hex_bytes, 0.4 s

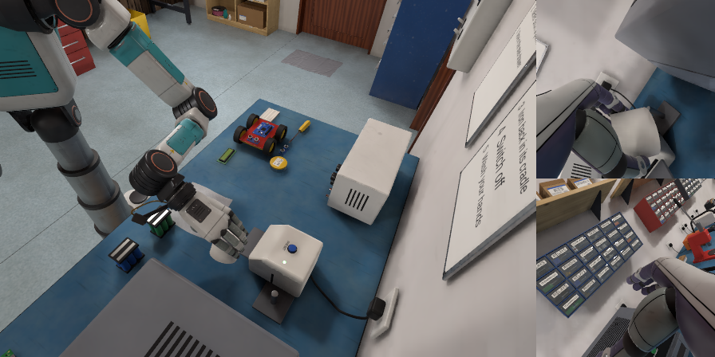R -459 286 206, 96 17 -22, -21 -13 -97, 93, tips 15 -10 122, 21 103 119, 4 105 123, -13 105 119, -28 101 98. L -66 583 315, 40 92 4, -70 28 65, 58, tips 16 -9 123, 21 -82 123, 4 -82 124, -13 -80 120, -27 -77 107. Camera 740, 3 75 66, 100 -5 0

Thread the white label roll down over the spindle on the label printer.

80080080080080080000080080080080080080080080080080080080080080080077F6188388D54A1AF1889800800800800800800800800800800800800800800800
